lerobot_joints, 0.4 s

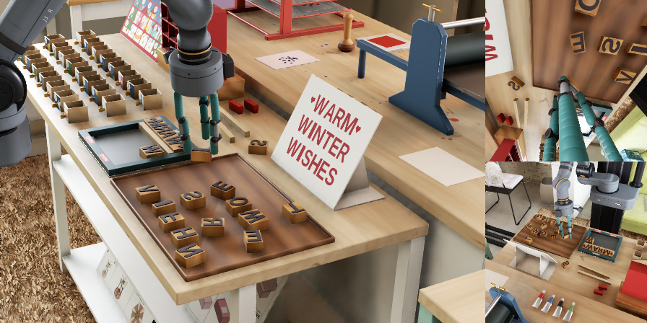R joints 83 -83 31 105 4 43 14, 484 -106 82, 13 16 -98, -58 -79 -21, 47. Torso joints 731. Base. Camera -115 -1456 766, 41 80 -44, 89 -45 1
{"j1.pos": 83.0, "j2.pos": -83.5, "j3.pos": 31.1, "j4.pos": 105.2, "j5.pos": 4.4, "j6.pos": 42.7, "j7.pos": 13.9, "grip.pos": 37, "t1.pos": 730.5, "forward.pos": 0.0, "left.pos": 0.0, "turn_left.pos": 0.0}

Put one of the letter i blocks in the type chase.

{"j1.pos": 79.1, "j2.pos": -96.6, "j3.pos": 29.5, "j4.pos": 108.8, "j5.pos": 6.6, "j6.pos": 43.0, "j7.pos": 3.3, "grip.pos": 33, "t1.pos": 731.3, "forward.pos": 0.0, "left.pos": 0.0, "turn_left.pos": 0.0}
